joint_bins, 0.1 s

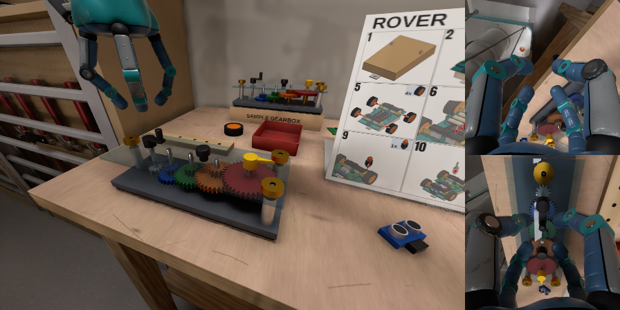R joints 95 5 -64 66 86 -98 150, 428 97 149, -1 0 -100, 33 -94 0, 34, tips 0 -24 123, 23 0 123, 0 24 123, -24 0 123. L joints 85 78 -63 142 -73 88 137, 289 242 178, 0 0 -100, 60 80 0, 31, tips 0 22 123, 22 0 123, 0 -22 123, -22 0 123. Torso joints 409. Base. Head -6 31. Camera 166 -9 204, 85 -9 -51, -10 -99 0

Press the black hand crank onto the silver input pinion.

128 133 131 135 130 125 130 69 128 128 128 128 128 128 128 128 128 128 128 128 128 128 128 128 128 128 128 63 128 128 128 128 128 128 128 128 128 128 128 128 128 128 128 128 128 128
